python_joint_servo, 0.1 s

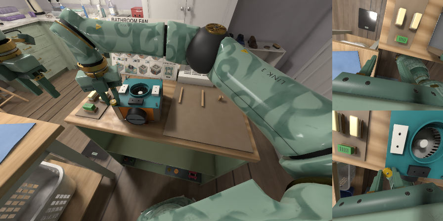R joints 112 -6 -90 66 -119 114 35, 521 81 971, 0 0 -100, -1 -100 0, 25. L joints 128 42 -109 81 144 -111 44, 578 282 1014, 0 0 -100, -47 -88 0, 60. Torso joints 233. Base. Head -17 50. Camera 187 -22 1262, 61 -19 -77, -29 -96 0
right.servo_j([1.952, -0.097, -1.569, 1.150, -2.076, 1.984, 0.603])
right.gripper.move(0.025)
left.servo_j([2.227, 0.737, -1.900, 1.421, 2.520, -1.937, 0.776])
left.gripper.move(0.060)
torso.move(0.233)
base.move(0.000, 0.000, 0.000)
head.move(-0.296, 0.874)

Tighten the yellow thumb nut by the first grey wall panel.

right.servo_j([1.952, -0.098, -1.567, 1.152, -2.078, 1.987, 0.621])
right.gripper.move(0.000)
left.servo_j([2.227, 0.738, -1.900, 1.422, 2.519, -1.937, 0.776])
